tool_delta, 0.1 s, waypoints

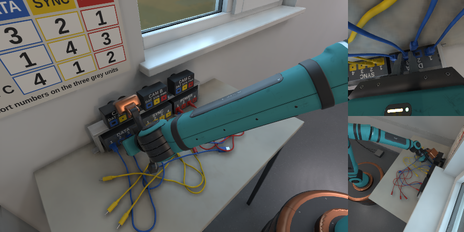R -156 479 426, -51 63 59, -76 -1 -65, 14. Camera 506, -2 66 75, 100 3 0

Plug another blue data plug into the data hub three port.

R503502500500500500514
